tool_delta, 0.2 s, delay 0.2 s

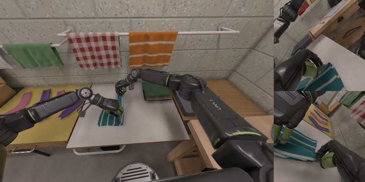R -115 504 466, -7 100 1, -99 -7 14, 0, tips 17 44 123, 21 58 126, 4 58 125, -12 52 121, -28 53 109. L -124 513 294, 19 98 -1, -98 19 6, 0, tips 16 -45 121, 21 -59 125, 4 -59 124, -13 -55 121, -28 -58 110. Base. Head -8 45. Camera 587, 0 71 70, 100 0 0

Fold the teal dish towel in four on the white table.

R509536514497499503500t501513495i499489496m500494497r500500500l500500500 L504531504490497483500t501490496i499508497m500503499r500500500l500500500 B500500500 E499500
